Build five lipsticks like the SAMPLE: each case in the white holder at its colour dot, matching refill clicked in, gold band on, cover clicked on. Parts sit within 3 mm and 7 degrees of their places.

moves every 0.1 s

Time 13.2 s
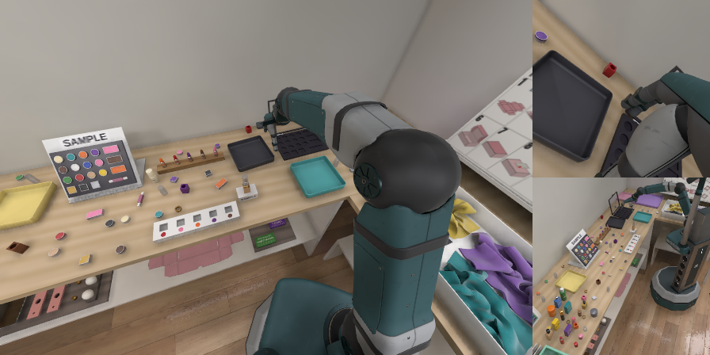C551 R504617394500600500474500596096t515488623i521606624m504606625e538541285 E519551

hold
E509500
E533499
E566497
E599496
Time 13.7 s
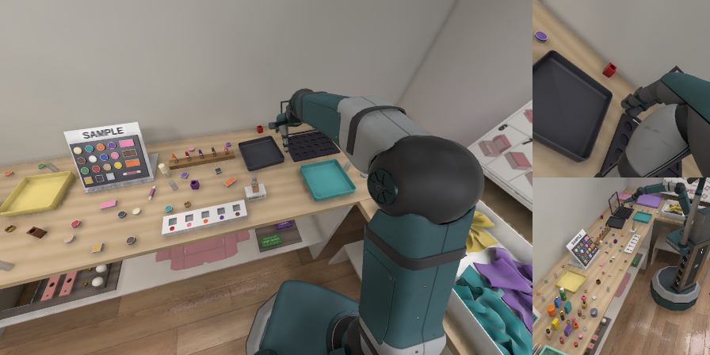C551 R521617393500600500484500599096t515488623i521606624m504606625e543541280 E525551

E624495
E636494
E632494
E613495
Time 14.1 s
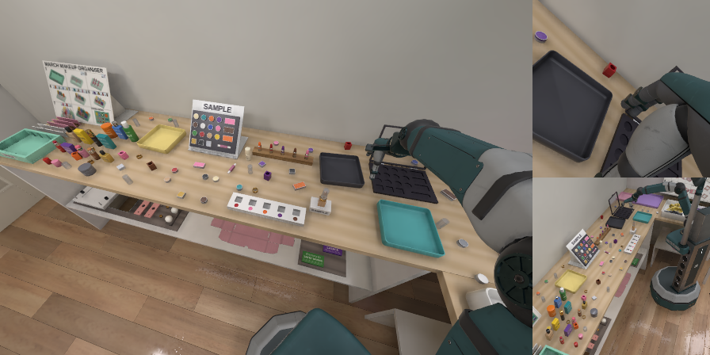C549 R601617358500600500537500593096t515488623i521606624m504606625e562541250 E555549

E580497
hold
hold
hold
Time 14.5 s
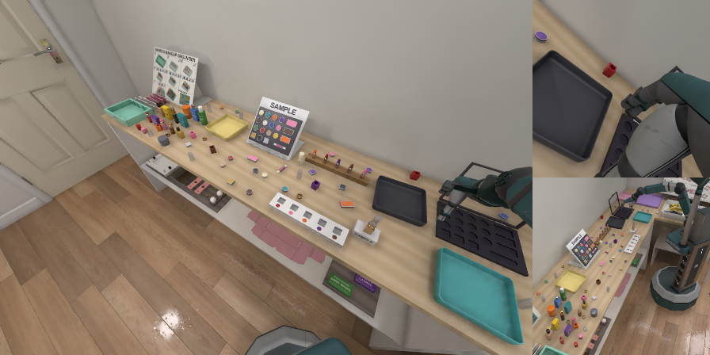C549 R631618325500600500560500580096t515488623i521606624m504606625e565542232 E571549

hold
hold
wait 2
E496500
E481500
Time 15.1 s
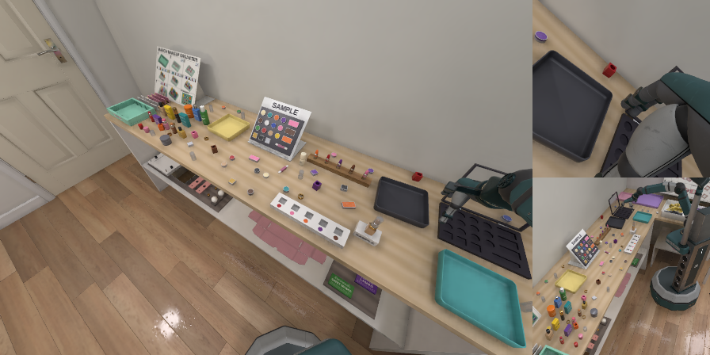C549 R631618325500600500560500580096t515488623i521606624m504606625e565542232 E571549

E456500
E425500
E396500
E370500
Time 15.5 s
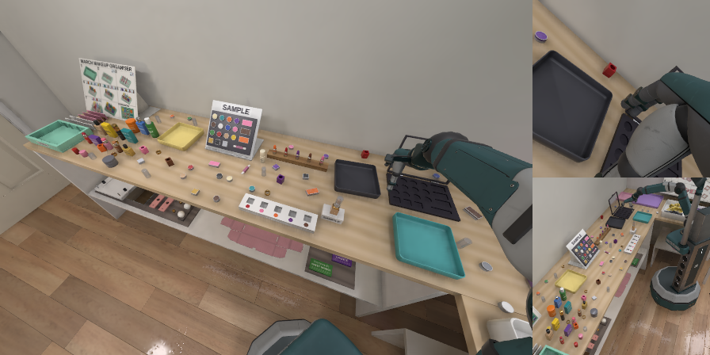C549 R595618362500600500533500595096t515488623i521606624m504606625e561542253 E553549

E350500
E336500
E328500
E327500
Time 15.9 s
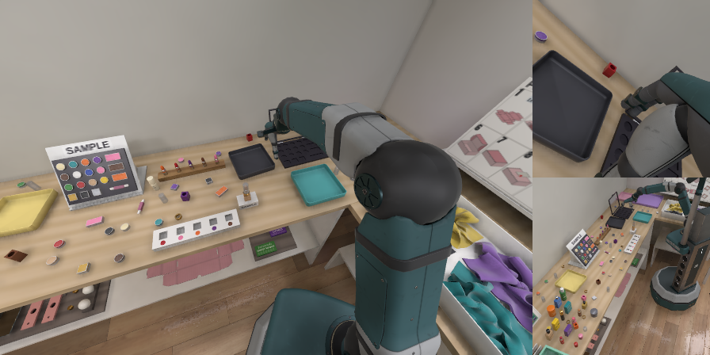C549 R489618394500600500465500594096t515488623i521606624m504606625e533542288 E514549

E334500
E348500
E369500
E395500
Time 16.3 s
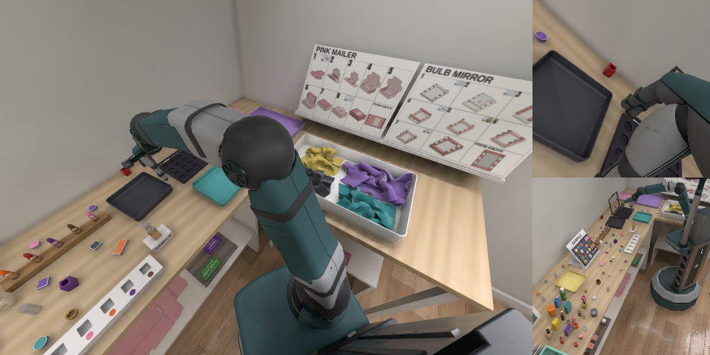C549 R394618357500600500416500555096t515488623i521606624m504606625e492542297 E477549

E426500
E457500
hold
hold
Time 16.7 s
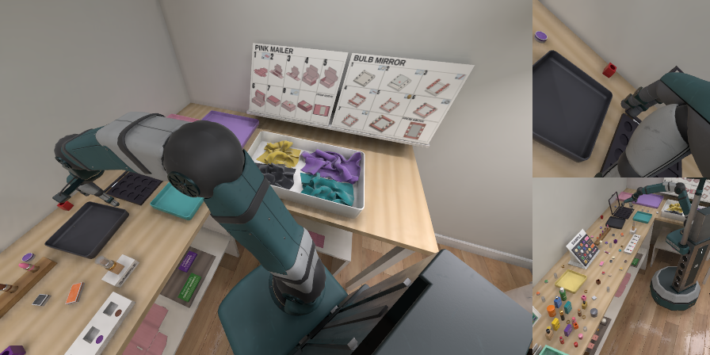C549 R371618334500600500407500537096t515488623i521606624m504606625e479542295 E466549

hold
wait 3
E501500
E510501
E527502
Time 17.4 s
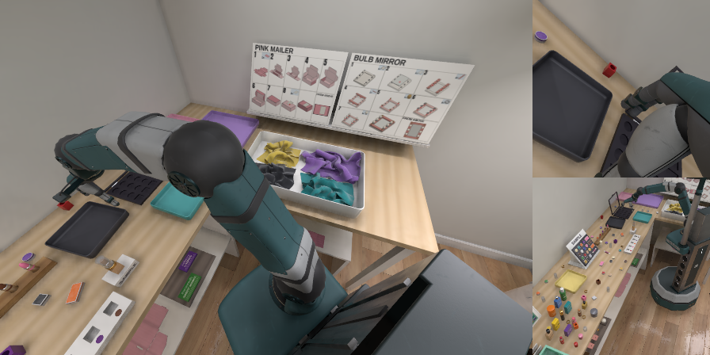C549 R373617336500600500408500539096t515488623i521606624m504606625e480542295 E467549

E550504
E574506
E597508
E619510
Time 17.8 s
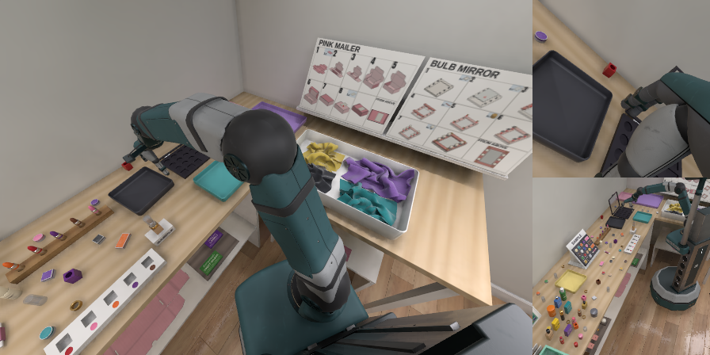C550 R411617369500600500424500565096t515488623i521606624m504606625e500541298 E485550

E639512
E656514
E669515
E679515
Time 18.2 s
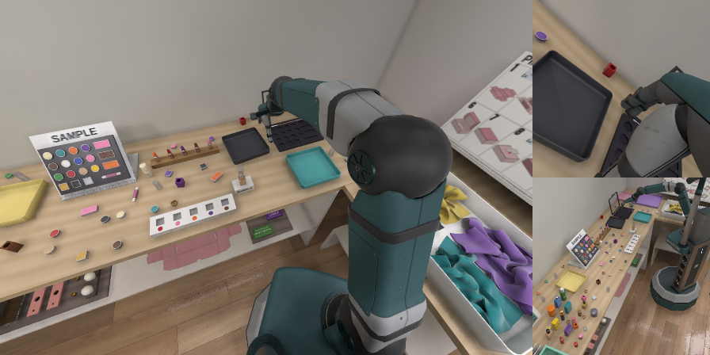C554 R514616394500600500480500598096t515488623i521606624m504606625e541540283 E522554

E686516
E688516
E688516
E684516
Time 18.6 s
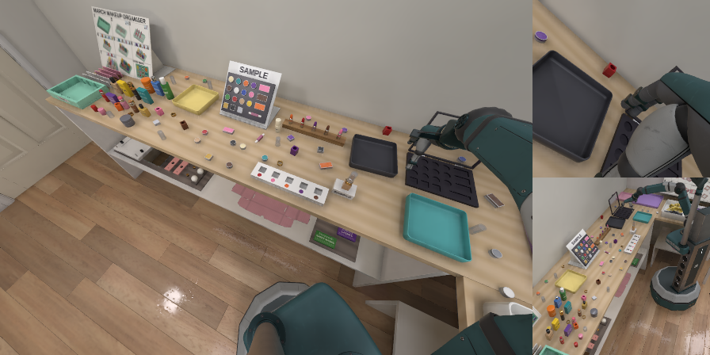C557 R626615335500600500556500583096t515488623i521606624m504606625e565539238 E568557

E676515
E664514
E650513
E632512
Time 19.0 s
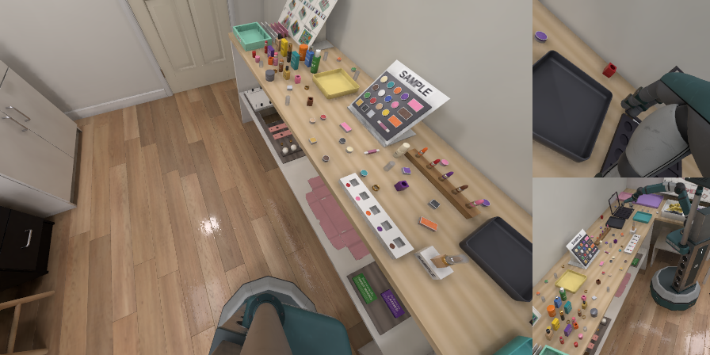C561 R662614230500600500596500528096t515488623i521606624m504606625e553538195 E608561

E612510
E589508
E565505
E539503
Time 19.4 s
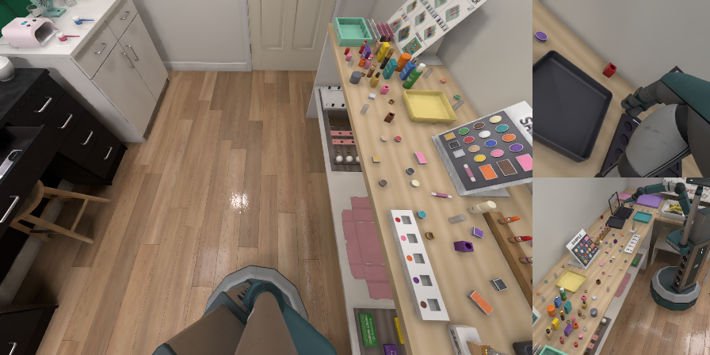C563 R649613171500600500600500491096t515488623i521606624m504606625e535537178 E629563

hold
hold
hold
hold
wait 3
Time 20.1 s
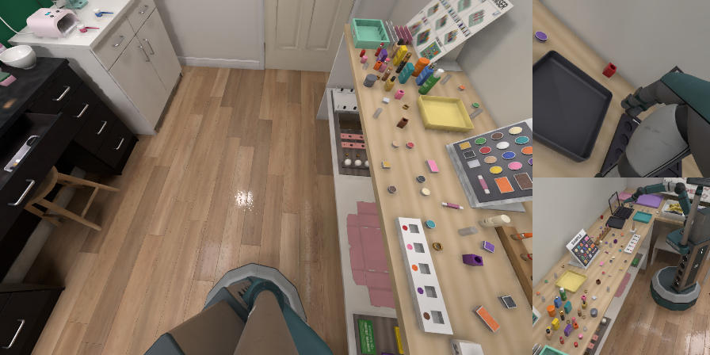C563 R646613165500600500599500487096t515488623i521606624m504606625e533537176 E632563

E489501
E467503
E435505
E402507
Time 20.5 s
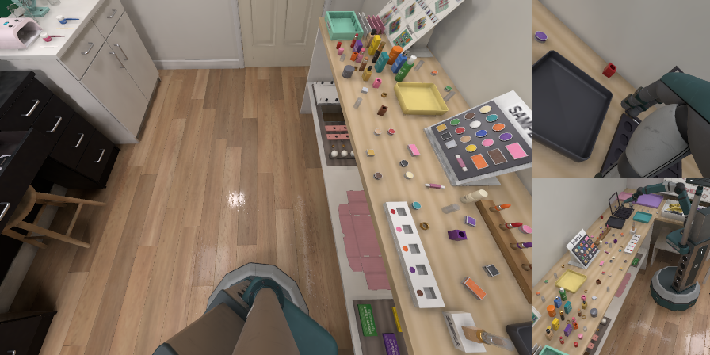C564 R655613189500600500600500502096t515488623i521606624m504606625e541537183 E623564

E374509
E353510
E342511
E340511
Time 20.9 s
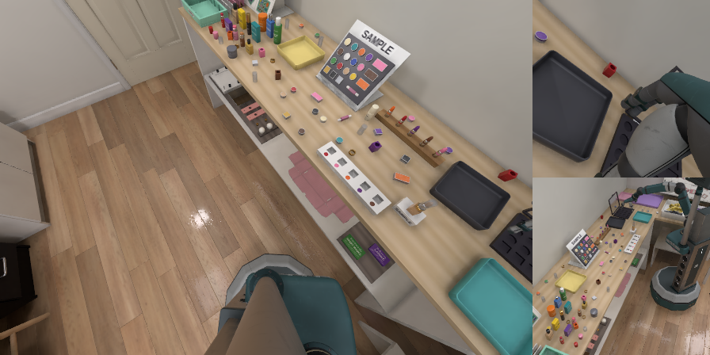C566 R653612288500600500581500559096t515488623i521606624m504606625e563536217 E588566

E349511
E369510
E396508
E430505
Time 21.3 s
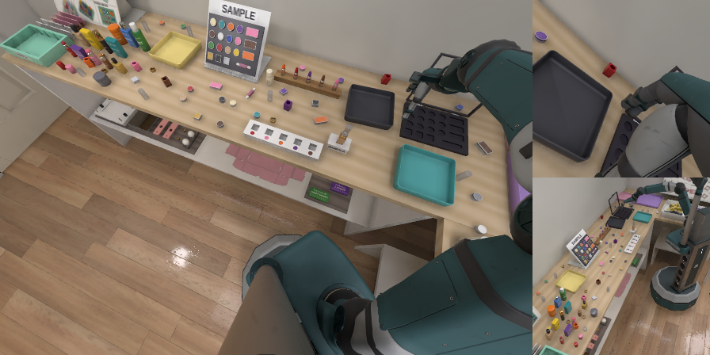C568 R603612361500600500538500592096t515488623i521606624m504606625e563536254 E557568

hold
hold
hold
hold
hold
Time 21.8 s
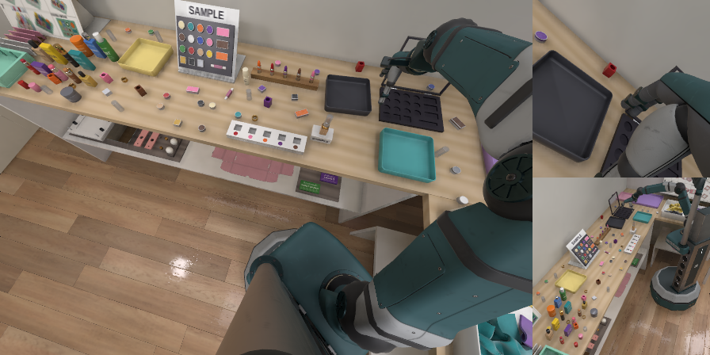C569 R591612370500600500530500595096t515488623i521606624m504606625e561536260 E552569

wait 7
B500500502
B500500508
B500500518
B500500530
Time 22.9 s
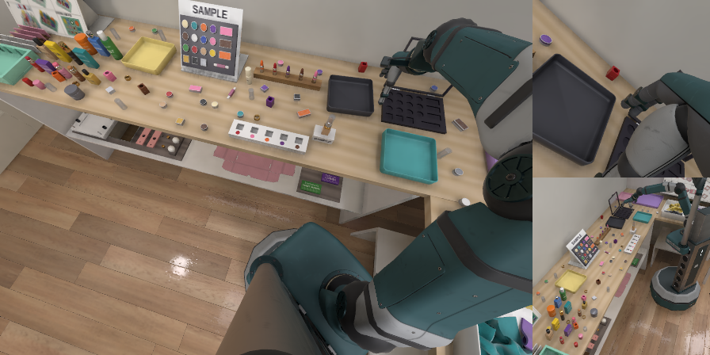C569 R591612370500600500530500595096t515488623i521606624m504606625e561536260 E552569

R499500500 B500500540
B500500549
R499500500 B500500557
B500500565
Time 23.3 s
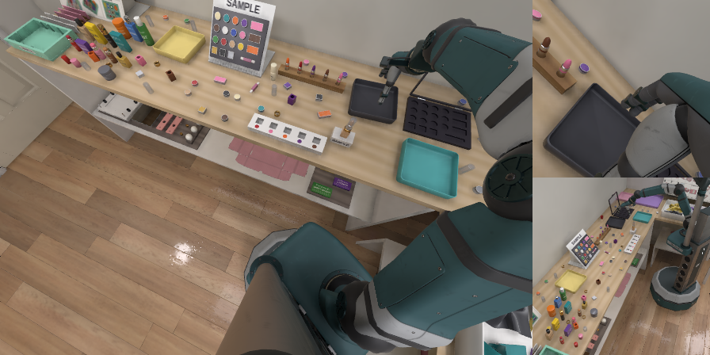C569 R591612370500600500530500595096t515488623i521606624m504606625e561536260 E552569

B500500571
B500500576
R499499500 B500500580
B500500583
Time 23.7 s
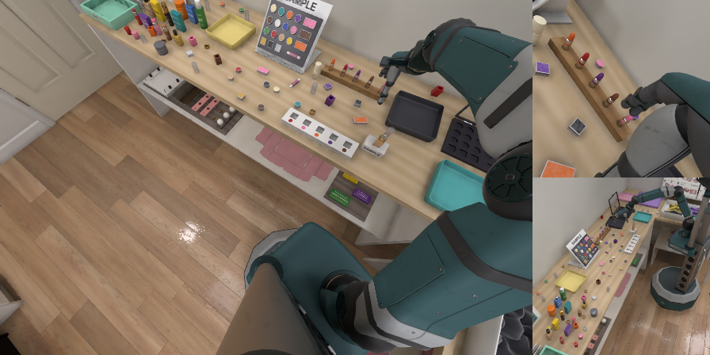C569 R591612370500600500530500595096t515488623i521606624m504606625e561536260 E552569

B500500583
R500500500 B500500583
B500500581
B500500579
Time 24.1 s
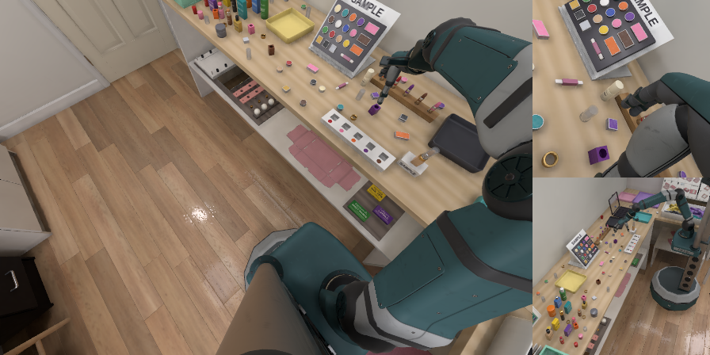C569 R591611371500600500530500595096t515488623i521606624m504606625e561536260 E552569

B500500574
B500500568
B500500561
R501500500 B500500554
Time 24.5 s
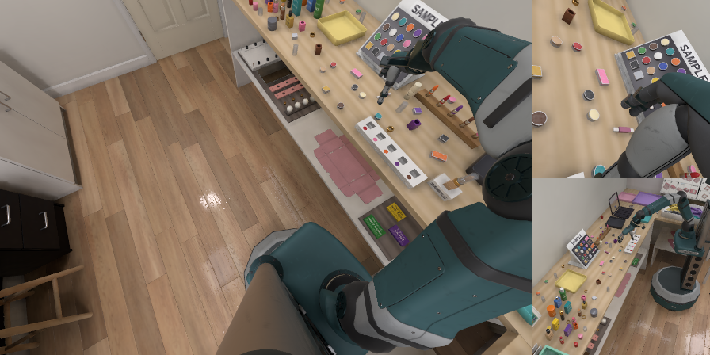C569 R591611371500600500530500595096t515488623i521606624m504606625e561536260 E552569

B500500545
B500500535
R500500499 B500500525
B500500515
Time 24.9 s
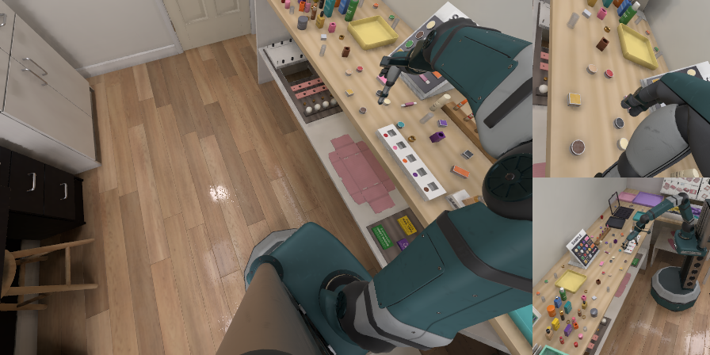C569 R591612370500600500530500595096t515488623i521606624m504606625e561536260 E552569

R501500499 B503500505
B513500500
B528500499
R502501502 B543500500
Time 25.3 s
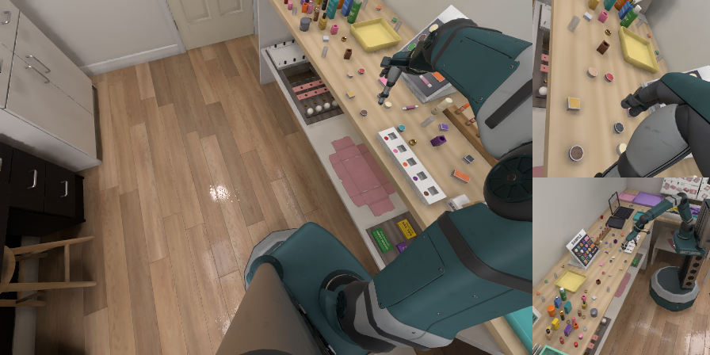C569 R592611370500600500530500595096t515488623i521606624m504606625e561536261 E552569

B552500500
B552500501
B546500501
B534500501
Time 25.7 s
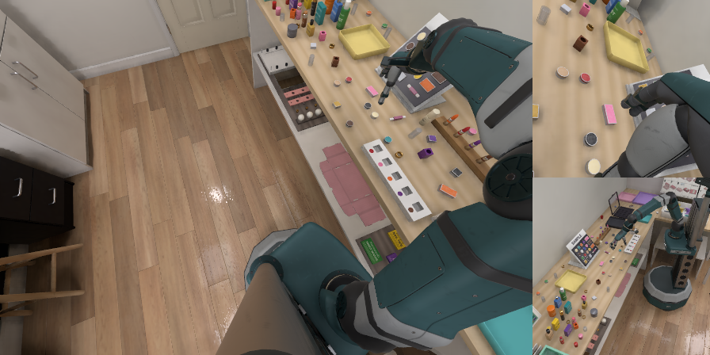C569 R591612370500600500530500595096t515488623i521606624m504606625e561536260 E552569

B517500500
B504500496
B499500487
B499500476
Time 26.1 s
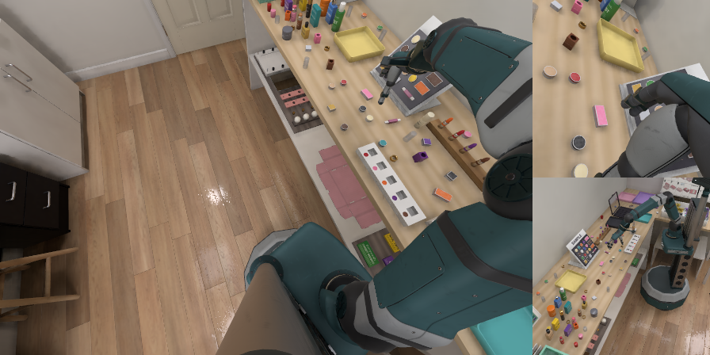C569 R592611370500600500530500595096t515488623i521606624m504606625e561536261 E552569

R502501500 B500500465
R501500499 B500500454
B500500445
B500500438
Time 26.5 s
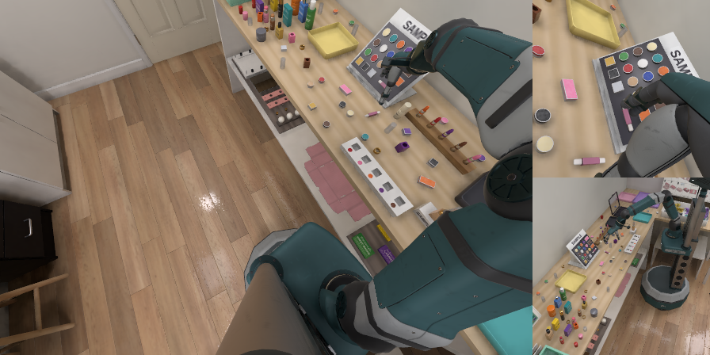C569 R592612370500600500530500595096t515488623i521606624m504606625e561536260 E552569

B500500431
R501500500 B500500425
B500500421
B500500419
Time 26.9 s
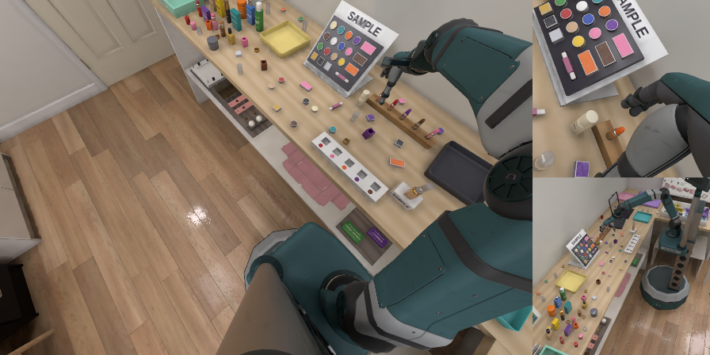C569 R592612370500600500530500595096t515488623i521606624m504606625e561536260 E552569

B500500417
B500500417
B500500420
B500500424
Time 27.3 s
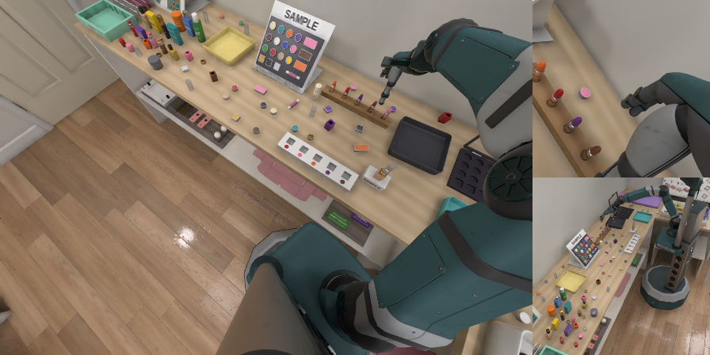C569 R592612370500600500530500595096t515488623i521606624m504606625e561536260 E552569

B500500428
B500500434
B500500442
B500500451
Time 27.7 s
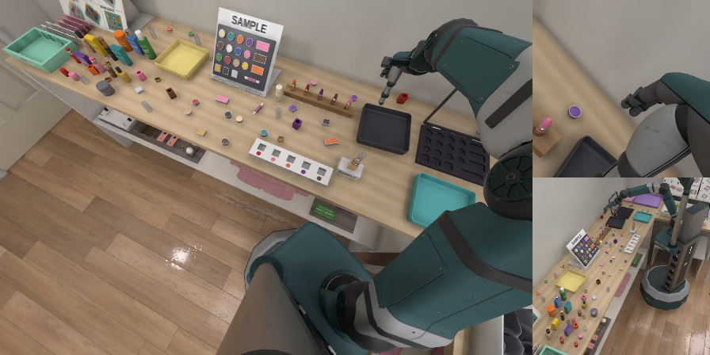C569 R592612370500600500530500595096t515488623i521606624m504606625e561536260 E552569

B500500460
R499499500 B500500470
B500500481
hold
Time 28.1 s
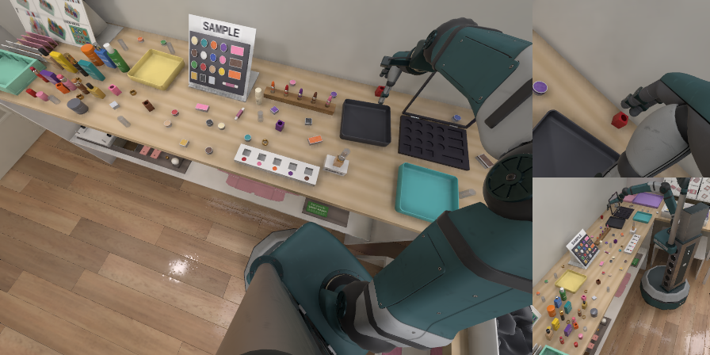C569 R591611370500600500530500595096t515488623i521606624m504606625e561536260 E552569

R499500500
hold
hold
hold
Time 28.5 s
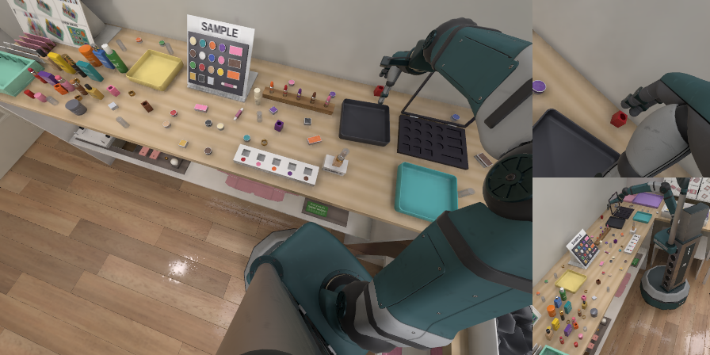C569 R591611370500600500530500595096t515488623i521606624m504606625e561536260 E552569

R502502503t500505501i500495501m500494500
R504504506500499499500t500511501i500488501m500488500
R507508509500497498500t500511501i500486501m500488500
R509510511499496497500t500513500i500489500m500488500
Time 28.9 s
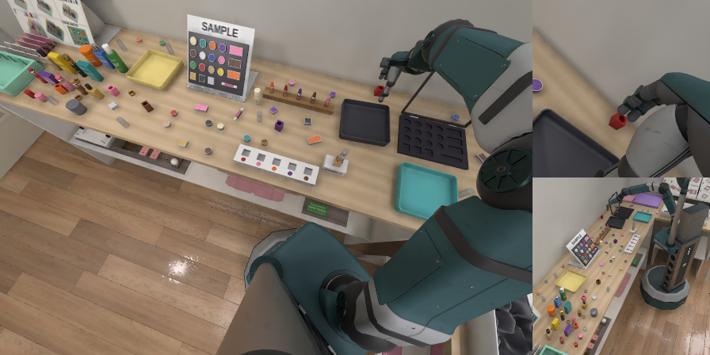C569 R593614373502600500528500596079t515499624i521592626m504594625e562537263 E552569

R513513516499496496500t500512500i500489500m500488500
R516516520499495495500t500512500i500489500m500488500
R519520524499494494500t500513500i500489500m500488500
R521522525499494494500t500511500i500489500m500488500
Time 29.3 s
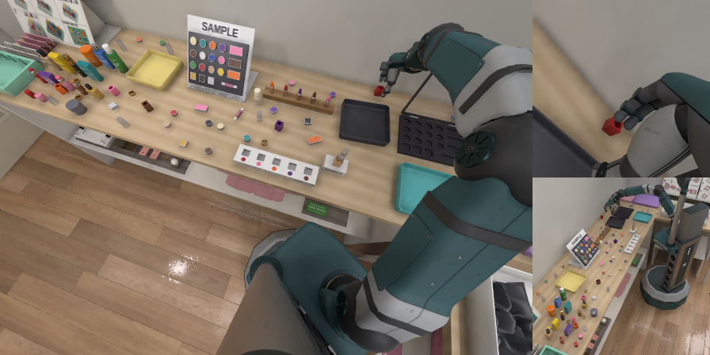C569 R600621382509600498520500598050t515514625i521579626m504580625e566544272 E552569

R520522523500494494500t500502500i500498500m500499500
R517519520500495495500t501511498i500492498m500496499
R513514516500496496500t500503500i500498500m500498500
R511511513500497497500t500499500i500499500m500499500
